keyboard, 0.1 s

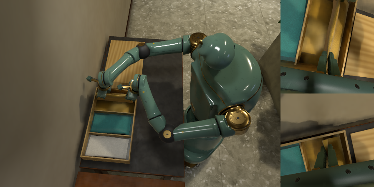R -237 1078 635, -30 95 11, 10 -8 99, 7. L -76 1077 620, -37 92 12, 10 -9 99, 6. Base. Camera 1958, 0 86 51, 100 0 0

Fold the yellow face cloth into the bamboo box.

R> a1 f4 s4 i1 L> f4 s4 i1
